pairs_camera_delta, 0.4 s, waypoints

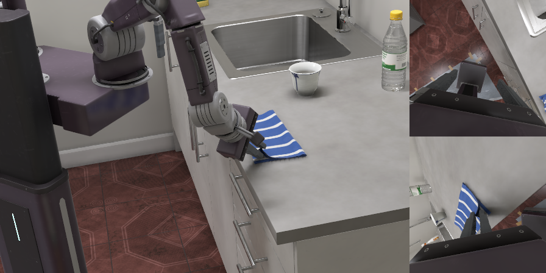R 124 30 1579, 44 32 84, -32 93 -19, 12. L -173 -247 1950, 8 88 46, 83 19 -52, 110. Camera 787, -9 -89 -46

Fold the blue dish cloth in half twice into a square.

R: position x=-11 y=-19 z=-27 rotation rx=-3.0 ry=-2.3 rz=-0.4 grip=+6 | L: position x=+0 y=+0 z=+0 rotation rx=-0.1 ry=+0.0 rz=+0.0
